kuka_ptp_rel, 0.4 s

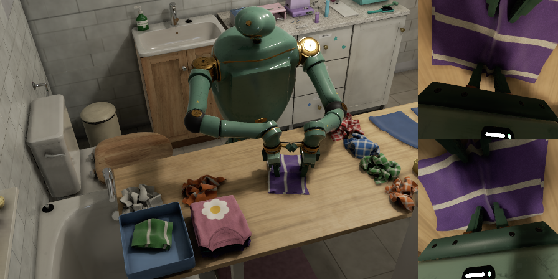R joints 93 26 -96 99 105 -86 29, 502 -55 16, 5 15 -99, 94 -34 0, 25. L joints 65 10 -50 82 103 -133 -7, 537 43 16, -5 -15 -99, -94 33 0, 26. Torso joints 239. Base. Camera 1736 -584 1243, -77 16 -62, 26 96 -7

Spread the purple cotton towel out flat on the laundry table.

R: PTP_REL {A1 0.01, A2 0.00, A3 0.00, A4 0.03, A5 0.00, A6 0.01, A7 0.07}
R: GRIP(17.1)
L: PTP_REL {A1 0.05, A2 -0.14, A3 0.03, A4 -0.25, A5 -0.14, A6 0.08, A7 -0.17}
L: GRIP(18.0)
